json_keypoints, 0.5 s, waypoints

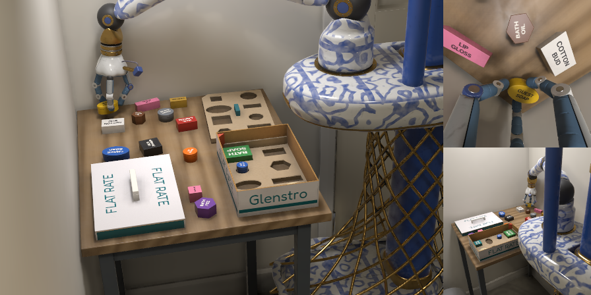R 668 -237 40, 11 4 -99, 93 35 12, 36, tips 0 -24 146, 24 12 146, -24 13 146. Base. Camera 656 1690 959, -13 -86 -50, -98 18 -5
{"arm": {"points": [655.3, -242.2, 159.7, 642.1, -246.8, 37.3, 694.2, -227.1, 43.7], "thumb": [0.0, -24.0, 146.3], "index": [23.6, 12.4, 146.4], "middle": [-24.0, 13.1, 146.4]}, "base": [0.0, 0.0, 0.000]}

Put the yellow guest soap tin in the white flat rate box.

{"arm": {"points": [592.2, -142.5, 211.5, 589.4, -142.9, 90.4, 620.4, -131.4, 94.2], "thumb": [0.0, -17.2, 143.6], "index": [13.4, 7.2, 142.6], "middle": [-13.5, 7.5, 142.6]}, "base": [0.0, -0.3, 0.000]}
